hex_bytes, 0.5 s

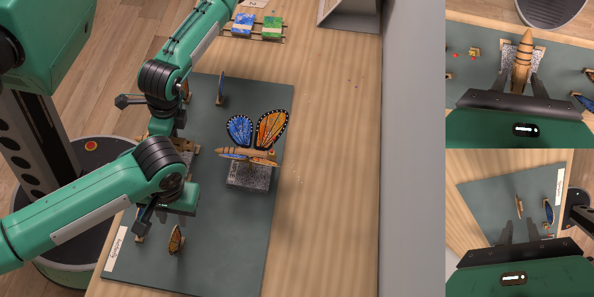R -111 870 484, 1 100 6, -98 0 20, 30. L -139 931 721, 0 100 -1, 20 1 98, 50. Camera 1015, -1 80 60, 100 1 0

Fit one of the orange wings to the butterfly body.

800800800800800800B9B8087FB7848008008008A8
